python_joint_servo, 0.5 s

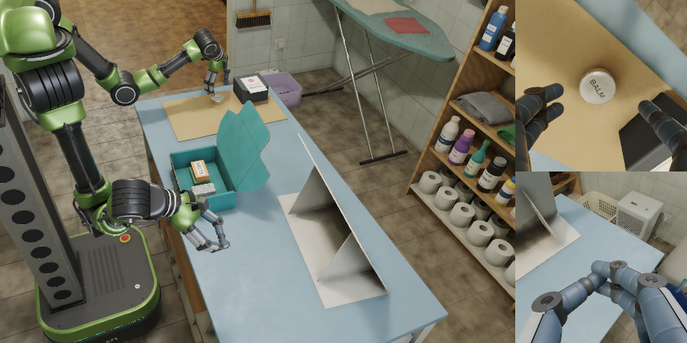R joints 73 11 133 61 -106 83, 356 -618 244, 54 -54 -65, -71 -71 0, 0, tips 0 -2 144, 12 -2 143, -12 -2 143. L joints -1 25 94 -21 -85 -151, 653 253 78, 0 0 -100, 84 54 0, 81, tips 0 50 145, 12 -48 146, -12 -49 146. Torso joints 569. Base. Camera 162 -1158 1025, 32 65 -69, 92 -40 6
right.servo_j([1.266, 0.201, 2.324, 1.065, -1.847, 1.447])
right.gripper.move(0.000)
right.move_thumb(0.000, -0.002, 0.144)
right.move_index(0.012, -0.002, 0.143)
right.move_middle(-0.012, -0.002, 0.143)
left.servo_j([-0.011, 0.441, 1.641, -0.364, -1.477, -2.635])
left.gripper.move(0.081)
left.move_thumb(0.000, 0.050, 0.145)
left.move_index(0.012, -0.048, 0.146)
left.move_middle(-0.012, -0.049, 0.146)
torso.move(0.569)
base.move(0.000, 0.000, 0.000)

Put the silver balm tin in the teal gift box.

right.servo_j([1.268, 0.200, 2.324, 1.068, -1.845, 1.446])
right.move_thumb(0.000, 0.019, 0.130)
right.move_index(0.012, -0.012, 0.137)
right.move_middle(-0.012, -0.015, 0.136)
left.servo_j([-0.015, 0.392, 1.558, -0.379, -1.356, -2.574])
left.gripper.move(0.051)
left.move_thumb(0.000, 0.032, 0.145)
left.move_index(0.012, -0.032, 0.146)
left.move_middle(-0.012, -0.032, 0.146)
